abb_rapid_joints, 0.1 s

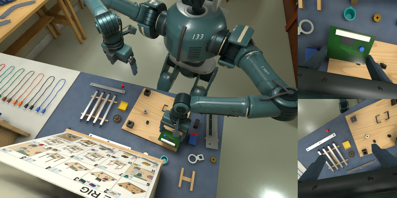R joints 135 37 -109 102 -50 95 -119, 383 -146 301, -7 0 -100, 0 100 0, 110. L joints 105 40 -110 113 -98 72 -98, 465 145 93, 26 0 -97, 13 -99 4, 89. Torso joints 348. Base. Camera 697 226 805, -40 -33 -86, -55 83 -6
T_ROB_R: MoveAbsJ [135.4,36.5,-109.0,102.4,-49.7,94.8,-119.2], vmax, fine, tool0;
T_ROB_R: g_MoveTo 110.0;
T_ROB_L: MoveAbsJ [105.3,39.9,-109.9,112.9,-97.9,71.7,-97.7], vmax, fine, tool0;
T_ROB_L: g_MoveTo 88.7;
Set_torso [347.5];
Set_base [0.0,0.0,0.0];

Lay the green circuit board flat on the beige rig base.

T_ROB_R: MoveAbsJ [129.3,26.9,-109.8,95.3,-47.3,92.0,-118.4], vmax, fine, tool0;
T_ROB_L: MoveAbsJ [107.2,33.7,-108.3,121.1,-102.7,73.9,-85.2], vmax, fine, tool0;
T_ROB_L: g_MoveTo 78.7;
Set_base [-0.2,0.0,0.0];
